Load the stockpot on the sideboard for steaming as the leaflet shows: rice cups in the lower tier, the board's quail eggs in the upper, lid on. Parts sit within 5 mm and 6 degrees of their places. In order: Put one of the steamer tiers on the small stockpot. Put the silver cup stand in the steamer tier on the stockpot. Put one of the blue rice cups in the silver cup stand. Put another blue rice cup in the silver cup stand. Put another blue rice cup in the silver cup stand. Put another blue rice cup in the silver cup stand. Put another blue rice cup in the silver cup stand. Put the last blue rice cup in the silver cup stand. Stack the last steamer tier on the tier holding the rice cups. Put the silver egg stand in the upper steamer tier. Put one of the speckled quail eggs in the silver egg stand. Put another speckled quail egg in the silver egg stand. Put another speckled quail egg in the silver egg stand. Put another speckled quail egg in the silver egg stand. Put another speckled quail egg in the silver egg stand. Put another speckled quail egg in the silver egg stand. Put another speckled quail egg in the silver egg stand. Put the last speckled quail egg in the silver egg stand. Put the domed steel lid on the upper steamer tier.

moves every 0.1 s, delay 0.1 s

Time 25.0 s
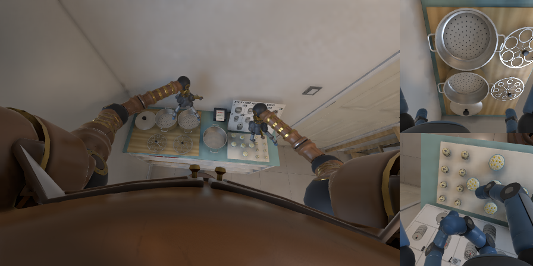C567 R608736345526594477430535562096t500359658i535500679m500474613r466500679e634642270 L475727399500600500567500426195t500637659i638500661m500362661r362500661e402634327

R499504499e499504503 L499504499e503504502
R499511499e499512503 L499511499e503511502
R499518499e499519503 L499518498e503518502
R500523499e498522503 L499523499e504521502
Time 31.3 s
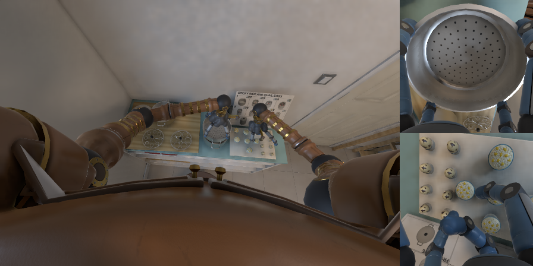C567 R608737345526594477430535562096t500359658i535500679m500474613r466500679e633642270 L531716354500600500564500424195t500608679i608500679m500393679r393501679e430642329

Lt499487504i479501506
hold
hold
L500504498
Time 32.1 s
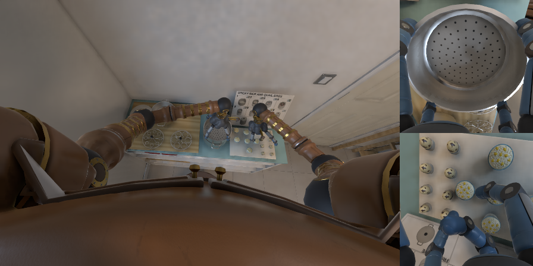C567 R608736345526594477430535562096t500359658i535500679m500474613r466500679e633642270 L532720353500600500564500423195t500608679i608500679m500393679r393501679e431644327

L498505499
L499503499
L499500499
hold
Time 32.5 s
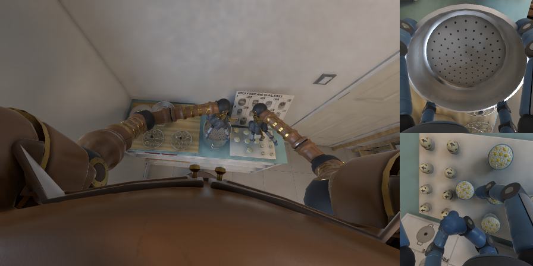C567 R608737345526594477430535562096t500359658i535500679m500474613r466500679e633642270 L532722353500600499564499423195t500608679i608500679m500393679r393501679e431644326

Lt499487504i479502505m499519505r522501505
L499500499t499490503i484502504m499514504r517501504
L499499499t500497501i495500502m500505502r506500502
Lt500501500i501500500m500499500r499500500
L499498499t500501500i501500500m500499500
L499496499t500502500i501500500m500499500r499500501e501496505
L499489499t500502499i502500499m500498499r498500500
L499482499t500505497i505500497m500494497r494500497
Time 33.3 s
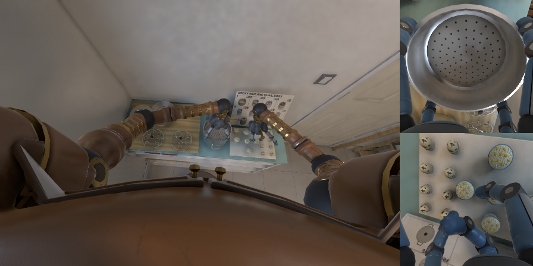C567 R608736345526594477430535562096t500359658i535500679m500474613r466500679e633642270 L532721354500600500564500423195t500611678i611501678m500390679r390501679e431644327

L499481498t500510493i511500493m500489493r489500493
L498483499t500512492i512499492m500487492r487499491
L498490499t500508495r490499494
hold
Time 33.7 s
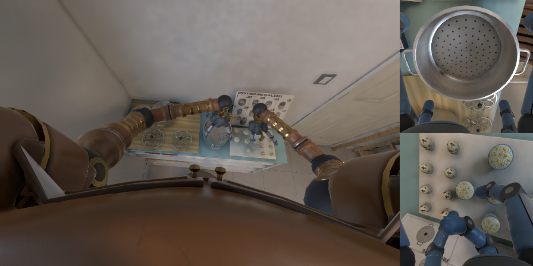C567 R608736345526594477430535562096t500359658i535500679m500474613r466500679e633642270 L532713353501600500564500423195t500623671i622500671m500378671r378500671e430642329

L499499499i502500499r498500499
hold
L498498499t500492505i498500501m500503502r504500502
L490493498t500486508i492500505m500509506r510500506
L479488497t500487508i488500508m500512508r512500508e482497500
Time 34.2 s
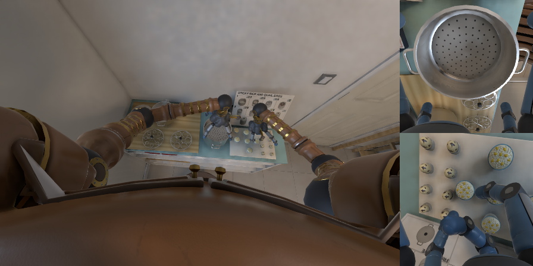C567 R608736345526594477430535562096t500359658i535500679m500474613r466500679e633642270 L532713353500600500564500423195t500623671i624500670m500376670r377500670e430642329

L463490495t500490504m500512507r511500507e468498495
L450494493t500494501i489500505m500513504r512500504e457501487
L444498492t500495500i488500503m500513502r513500502e453502482
L443500492i489500501m500511500r512500500e453499481
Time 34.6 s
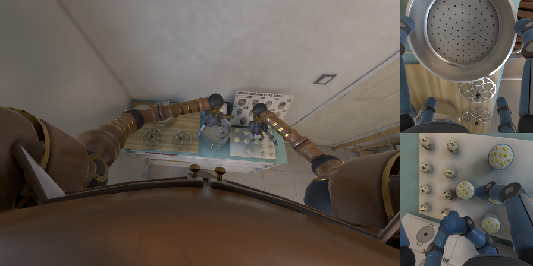C567 R608736345526594477430535562096t500359658i535500679m500474613r466500679e633642270 L514709351501600501564500423195t500607679i610500678m500393679r392500679e410642322

L444502492t500498500i489500501m500512500r511500500e454496480
L445504492t500496500i488500500m500511500r511500500e456494478
L445507492t500492500i488500500m500512500r512500500e457492477
L445510492t500490500i489500500m500512500r512500500e458490476
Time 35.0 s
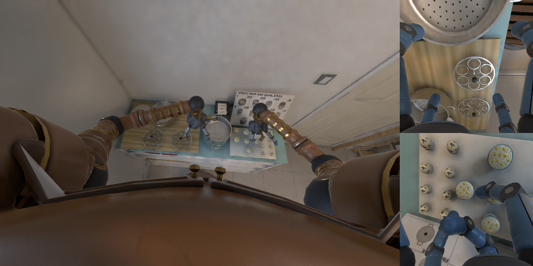C567 R608736345526594477430535562096t500359658i535500679m500474613r466500679e634642270 L494710348501600501564500423178t500604679i598500679m500406679r405500679e394641315

L447515492t500490500i489500500m500512500r511500500e461489475
L449521493t500491500i488500500m500512500r512500500e466489476
L457531494t500491500i488500500m500512500r512500500e475494478
L467538495t500491500i488500500m500512500r512500500e486499482
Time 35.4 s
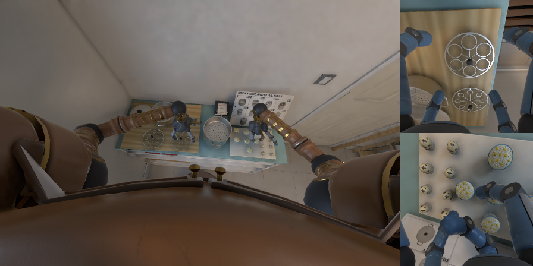C567 R608736345526594477430535563096t500359658i535500679m500474613r466500679e634642271 L469719345501600500564500423149t500590679i582500679m500421679r421500679e373636300

L482535497t500490500i488500500m500512500r512500500e497503490
L494526498t500490500i488500500m500512500r512500500
L499514499t500490500i488500500m500512500r512500500
Lt500490500i488500500m500512500r512500500
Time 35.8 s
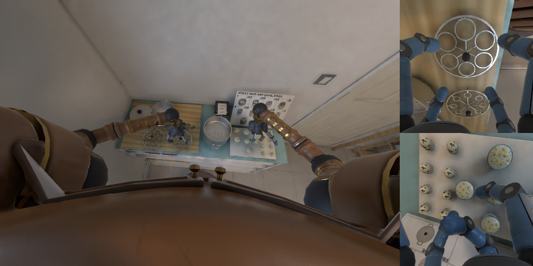C567 R608736345526594477430535562096t500359658i535500679m500474613r466500679e634642271 L462733344500600500564499423123t500578679i568500679m500435679r435500679e372638296

L500499498t500490500i488500500m500512500r512500500
Lt500488500i488500500m500512500r512500500
Lt500488500i488500500m500512500r512500500
Lt500488500i488500500m500512500r512500500
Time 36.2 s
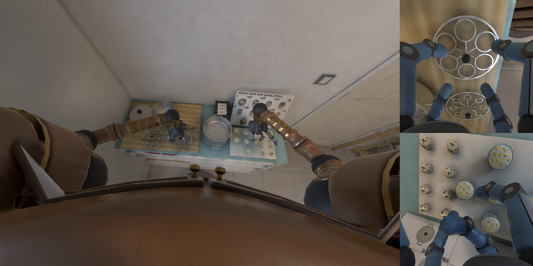C567 R608736345526594477430535562096t500359658i535500679m500474613r466500679e634642271 L462733344500600500564500423095t500564679i554500679m500449679r449500679e372638296

Lt500488500i488500500m500512500r513500500
L501500500t500488500i487500500m500512500r513500500
Lt500487500i487500500m500507500r507500500
L500499499t500487500i494500500m500506500r506500500
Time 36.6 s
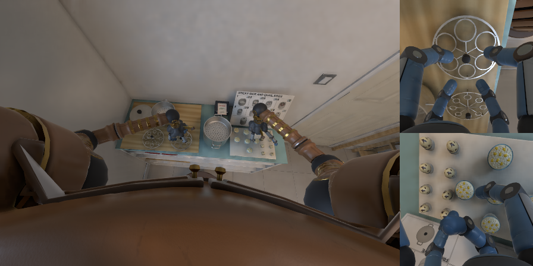C567 R608736345526594477430535562096t500359658i535500679m500474613r466500679e634642271 L462733344500600500564500423067t500549679i540500679m500463679r463500679e373638296

Lt500487500i494500500m500504500r504500500
Lt500494499i498500499m500502499r502500499
L499503499t500497498i491500497m500509497r508500497
L499511499t500496500i498500500m500501500r501500500
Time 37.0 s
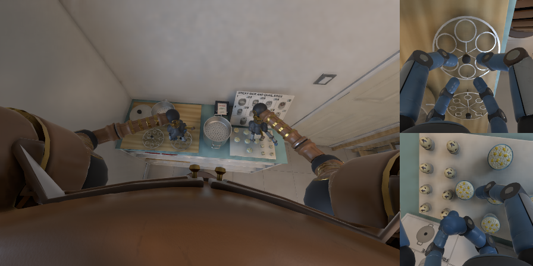C567 R608736345526594477430535562096t500359658i535500679m500474613r466500679e634642271 L462733344500600500564500423049t500536679i533500679m500468679r468500679e373638296

L499519499t500497500i496500499m500503499r504500499
L499525499t500493498i493500497m500507497r508500497
L499525499t500499501i502500501m500498501r498500501
L500519499t500498499i498500499m500502499r501500499
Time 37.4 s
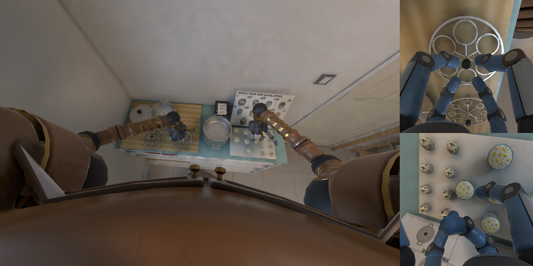C567 R608736345526594477430535562096t500359658i535500679m500474613r466500679e634642271 L462741344500600499564499423041t500533678i528500677m500472677r472500677e375640295

L500511499t500501501i506500502m500494502r494500502
Lr496500501
Lt500501501
L499499499i502500501
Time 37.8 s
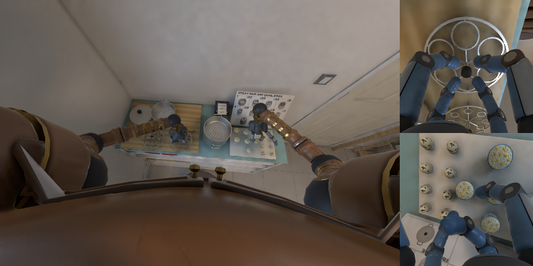C567 R608736345526594477430535562096t500359658i535500679m500474613r466500679e634642271 L462747344500600500564500423043t500532678i531500678m500469678r470500678e376642295

hold
hold
Lt500498500i498500500m500501500r501500500
Lt500495500i495500500m500503501r504500500
hold
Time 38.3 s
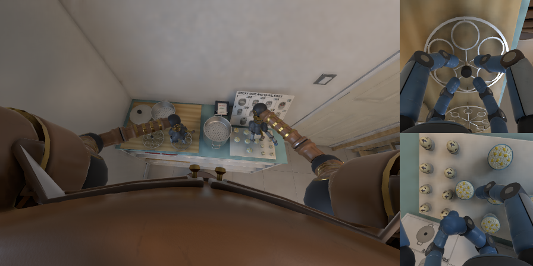C567 R608736345526594477430535562096t500359658i535500679m500474613r466500679e634642271 L462747344500600500564500423041t500530679i530500679m500469678r469500679e376642294

Lt500495500i495500500m500504500r504500500
Lt500495500i495500500m500505500r504500500
Lt500495500i495500500m500505500r504500500
Lt500495500i495500500m500505500r504500500
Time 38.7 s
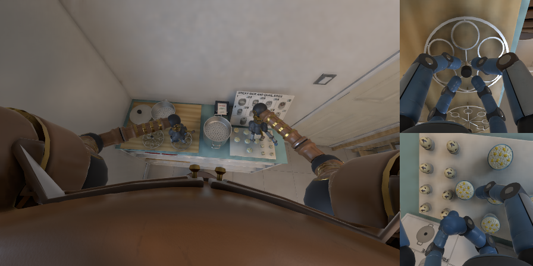C567 R608736345526594477430535562096t500359658i535500679m500474613r466500679e634642271 L462747344500600500564500423030t500524679i525500679m500474679r474500679e376642295

Lt500495500i495500500m500505500r505500500
Lt500495500i495500500m500506500r505500500
Lt500495500i494500500m500505500r505500500
Lt500495500i494500500m500506500r505500500
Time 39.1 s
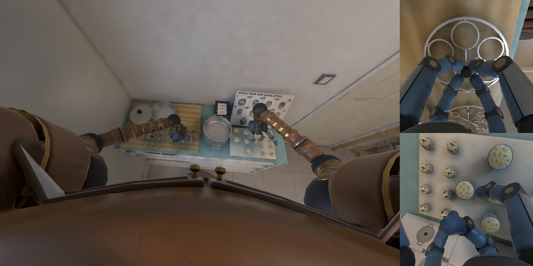C567 R608736345526594477430535562096t500359658i535500679m500474613r466500679e634642271 L462747344500600500564500423019t500518679i519500679m500480679r479500679e376642295

Lt500500499i494500500m500506500r505500500
Lt500501499i499500499m501501499r505500500
Lt500497498i495500497m501505497r503500498
L500499499t500491497i488500494m501510494r509500495
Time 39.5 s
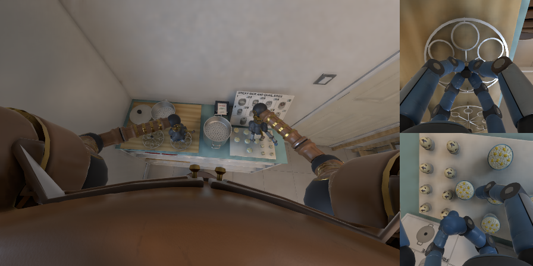C567 R608736345526594477430535562096t500359658i535500679m500474613r466500679e634642271 L462746344500600500564500423017t500518679i518500680m500481680r482500680e376642295

L500490499t500489495i484500491m500515492r513500492e499496506
L501478499e495492507
L502464500e493490507
L505453500i485501492m501515492e494489509
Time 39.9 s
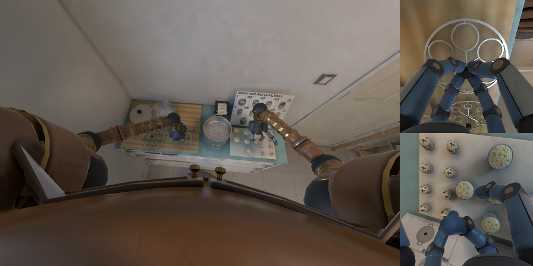C567 R608736345526594477430535562096t500359658i535500679m500474613r466500679e634642270 L462740344500600500564500423014t500516678i517499679m499482679r483500679e375640296

L509449501t500489495i483501491m501517491r515500492e498490512
L514450501t500488494i481500490m501519490r516500491e503493516
L522453502t500487493i480500489m500519489r517500490e511497520
L528456503e519499525
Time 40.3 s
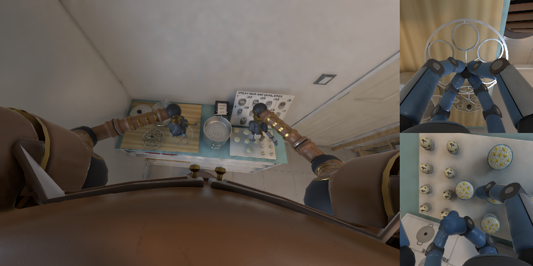C567 R608736345526594477430535562096t500359658i535500679m500474613r466500679e634642271 L469716345501600500564500423014t500516679i516499680m499482679r483500679e374636302

L535463504
L542470504500501501500
L547479504e542507532
L550486506500501500500e545506530
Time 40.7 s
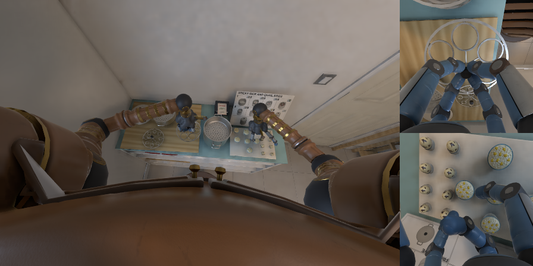C567 R608736345526594477430535562096t500359658i535500679m500474613r466500679e634642271 L486703348500600500564500423013t500516679i516499680m499482679r483500679e388637314

L551493506e546505527
L551497505e547504524
L551500505e547502522
L551501505501501499500e547500520
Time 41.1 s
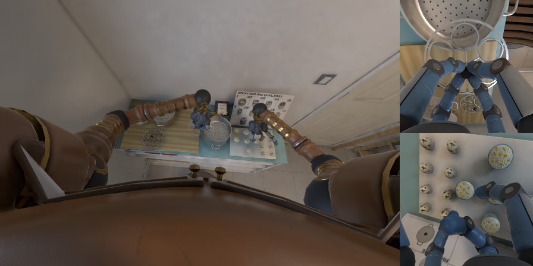C567 R608737345526594477430535562096t500359658i535500679m500474613r466500679e633642270 L509701351499600499563500423013t500516679i516499680m499482679r483500679e408639325

L550502505e547498518
L548502505e545497516
L537504505e535497511
L524506503m501519489e522498506
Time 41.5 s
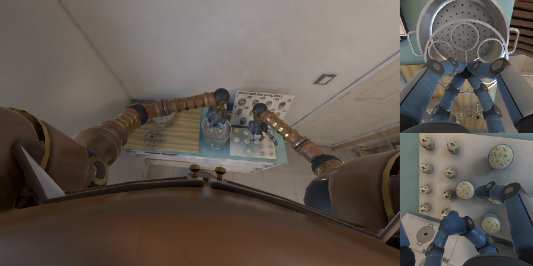C567 R608737345526594477430535562096t500359658i535500679m500474613r466500679e633642270 L529703353499600499562500422013t500516679i516499680m499482679r483500679e427638332

L510504501r516499491e510499502
L501501500e502500500
hold
hold
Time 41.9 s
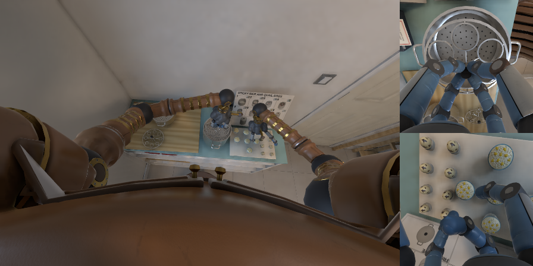C567 R608736345526594477430535562096t500359658i535500679m500474613r466500679e633642270 L532704354500600500563500422013t500516679i516499680m499482679r483500679e430638332

hold
hold
R502508497 L501511498500501500500
R505518495 L501525497
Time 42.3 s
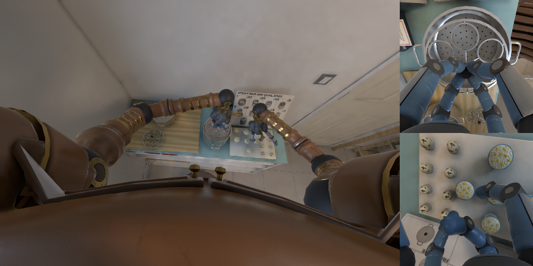C567 R608738345526594477430535562096t500359658i535500679m500474613r466500679e633642270 L532706354500600500562500422013t500515679i516499680m499482679r483500679e430639332

R508525493 L500536497
R509526492 L499539499t499486492i480500488r515499491e504509492
R506521492 L499531498e503505495
R504513494 L499518500
